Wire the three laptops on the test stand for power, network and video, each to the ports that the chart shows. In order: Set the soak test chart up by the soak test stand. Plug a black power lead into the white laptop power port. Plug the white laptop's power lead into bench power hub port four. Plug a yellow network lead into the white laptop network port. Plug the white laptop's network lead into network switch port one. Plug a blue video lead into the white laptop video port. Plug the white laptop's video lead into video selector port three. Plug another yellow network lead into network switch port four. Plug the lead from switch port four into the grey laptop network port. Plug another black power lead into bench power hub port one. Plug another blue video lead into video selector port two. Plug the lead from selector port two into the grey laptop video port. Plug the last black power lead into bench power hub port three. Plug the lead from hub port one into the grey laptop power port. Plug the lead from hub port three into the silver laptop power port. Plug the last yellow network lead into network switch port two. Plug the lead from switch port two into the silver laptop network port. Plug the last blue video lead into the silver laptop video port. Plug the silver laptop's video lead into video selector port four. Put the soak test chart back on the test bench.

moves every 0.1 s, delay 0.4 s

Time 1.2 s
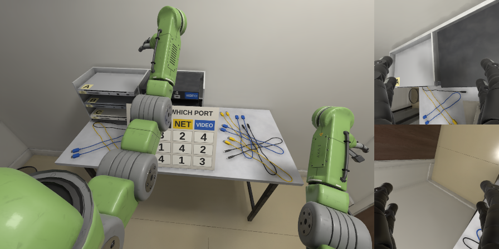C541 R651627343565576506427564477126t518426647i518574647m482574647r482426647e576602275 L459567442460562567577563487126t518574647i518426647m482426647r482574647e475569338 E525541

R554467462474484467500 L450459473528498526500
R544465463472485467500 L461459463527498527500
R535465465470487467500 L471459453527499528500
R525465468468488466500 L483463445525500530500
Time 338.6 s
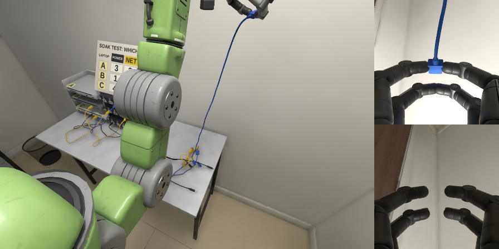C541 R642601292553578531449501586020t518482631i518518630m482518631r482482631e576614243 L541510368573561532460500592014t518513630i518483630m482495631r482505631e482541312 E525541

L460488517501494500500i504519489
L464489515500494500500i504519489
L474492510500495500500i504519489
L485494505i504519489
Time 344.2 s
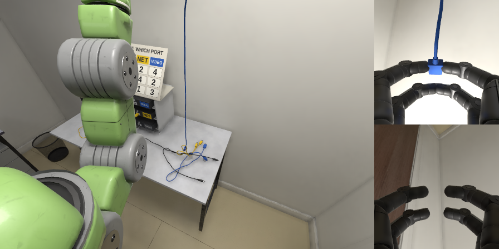C541 R642600292553579531449501586020t518482631i518518630m482518631r482482631e576614242 L509500384566561544445500583014t519513630i518483630m482495631r482505631e463528314 E525541

Li504520489
Li504520489
Li504520489
Li504520489
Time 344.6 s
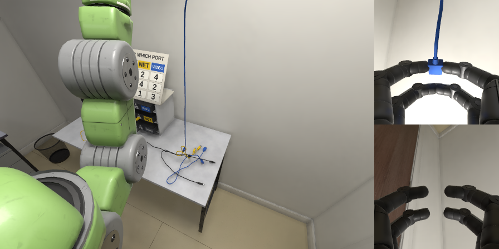C541 R642600292554578531449501586020t518482631i518518630m482518631r482482631e577614243 L509500384566561544445499583014t519513630i518483631m482495631r482505631e464529315 E525541

Li504520489
Li504520489
Li504520489
Li504520489
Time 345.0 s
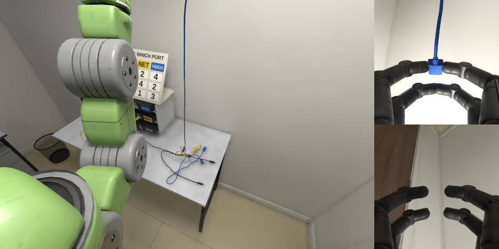C541 R642600292553578531449501586020t518482631i518518630m482518631r482482631e576614242 L509500384566561544445500583014t519513630i518483631m482495631r482505631e463528315 E525541

Li504520489
Li504520489
L500499499i504520489
L500500503500499500500i505520489
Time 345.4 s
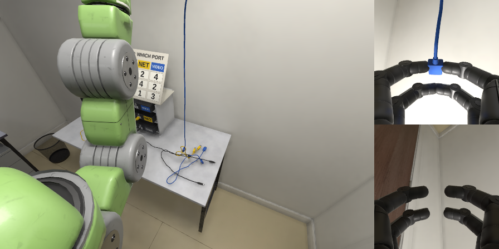C541 R642600292553578531449501586020t518482631i518518630m482518631r482482631e577614243 L509500384566561544445500583014t519513630i518483631m482495631r482505631e463528315 E525541

L501502509500497500500i505520489e504505511
L502504515500496500500i505520489e506508515
L504506521500495500500i505520489
L504506524500494500500i505520489
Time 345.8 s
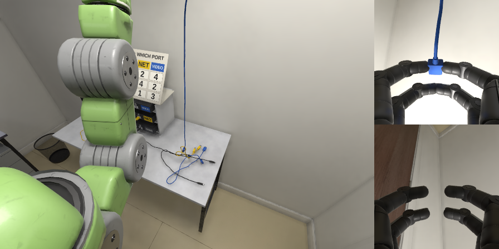C541 R642600292553578531449501586020t518482631i518518630m482518631r482482631e576614243 L509500384566561544445500583014t519513630i518483631m482495631r482505631e463528315 E525541

L504506524501493500500i505520489
L504506523501493500500i505520489
L503507524501493500500i505520489
L502507524501493500500i505520489
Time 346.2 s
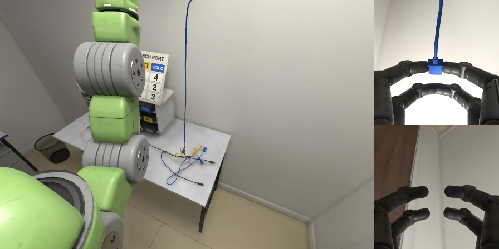C541 R642601292554578531449501586020t518482631i518518630m482518631r482482631e576614242 L511504392563561548440500580014t519513630i518483631m482495631r482505631e465531320 E525541

L502506524501493500500i505520489
L503506524501494500500i505520489
L503506523501494500500i505520489
L502506521501494500500i505520489
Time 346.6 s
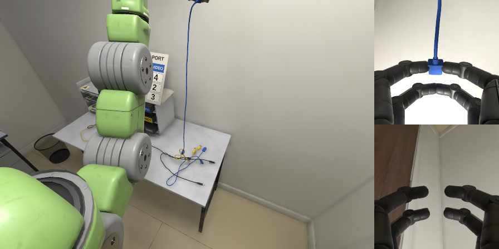C541 R642601292554578531449501586020t518482631i518518630m482518631r482482631e576614242 L512507404558561554432499574014t519513630i518483631m482495631r482505631e468532325 E525541

L502507518501494500500i505520489
L501509514500495500500i505520489
L501510510500495500500i505520489m500521484
L500510509501496500500i505520489
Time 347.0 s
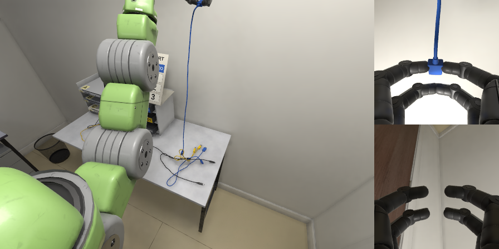C541 R642601292554578531449501586020t518482631i518518630m482518631r482482631e576614242 L513510415553562558426499568014t519513630i518483631m482495631r482505631e471532328 E525541

L501511509501497499500i505520489
L501511509501497499500i505520489
L501511509500496500500t500490493i505516491m500518487r500483488
L501510509500497500500t500494496i506510495m500512492r500488493
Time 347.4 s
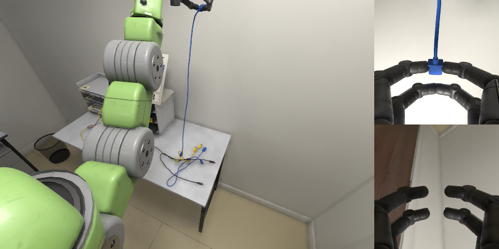C541 R642601292554578531449501586020t518482631i518518630m482518631r482482631e576614242 L514514421549562561422499563014t519513630i518483631m482495631r482505631e472533330 E525541

L501509507500497500500t500495497i505509496m500511493r500489494
L500507505i505509496
L500503502i505509496
Li505509496
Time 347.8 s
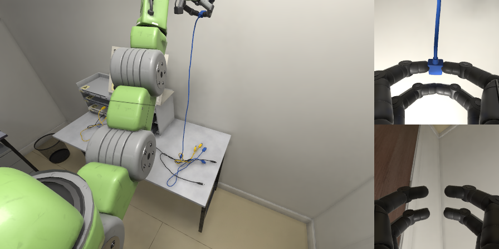C541 R642601292553578531449501586020t518482631i518518630m482518631r482482631e576614242 L514519426546561564419499558014t519513630i518483631m482495631r482505631e474537332 E525541

L499500498i505509496
Li505509496
Li505509496
Li505509496
